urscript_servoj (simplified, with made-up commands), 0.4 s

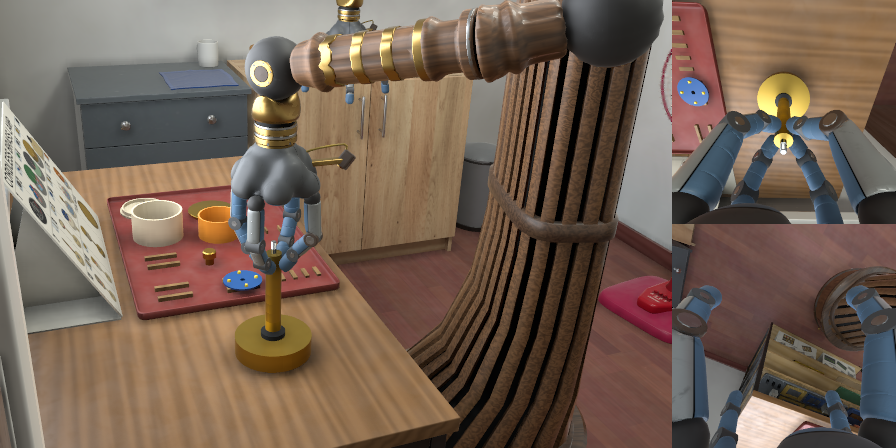R joints 105 105 -123 142 72 -58 -53, 297 -499 160, 0 0 -100, 0 100 0, 195, tips 0 -110 179, 109 0 179, 0 109 179, -109 0 179. L joints 88 88 -106 117 81 -76 3, 505 521 166, 0 0 -100, -89 46 0, 18, tips 0 18 177, 19 0 178, 0 -20 178, -19 1 177. Torso joints 423. Base. Camera 521 1506 681, -10 -90 -42, -100 9 4
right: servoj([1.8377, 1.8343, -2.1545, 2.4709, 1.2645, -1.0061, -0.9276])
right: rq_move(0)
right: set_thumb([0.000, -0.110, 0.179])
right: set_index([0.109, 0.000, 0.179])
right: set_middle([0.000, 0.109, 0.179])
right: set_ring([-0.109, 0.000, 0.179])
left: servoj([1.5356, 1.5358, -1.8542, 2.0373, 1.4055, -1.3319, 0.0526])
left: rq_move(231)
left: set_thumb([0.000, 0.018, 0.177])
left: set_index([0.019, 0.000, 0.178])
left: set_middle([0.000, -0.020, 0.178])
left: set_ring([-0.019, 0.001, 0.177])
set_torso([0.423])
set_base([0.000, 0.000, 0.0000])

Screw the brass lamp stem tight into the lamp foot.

right: servoj([1.8376, 1.8338, -2.1553, 2.4707, 1.2636, -1.0061, -0.9273])
left: servoj([1.5202, 1.5759, -1.8861, 2.0358, 1.4264, -1.2867, -0.6873])
left: rq_move(250)
left: set_thumb([0.000, 0.010, 0.173])
left: set_index([0.005, 0.000, 0.170])
left: set_middle([0.001, -0.004, 0.169])
left: set_ring([-0.007, -0.002, 0.170])
set_base([0.000, 0.000, -0.0004])
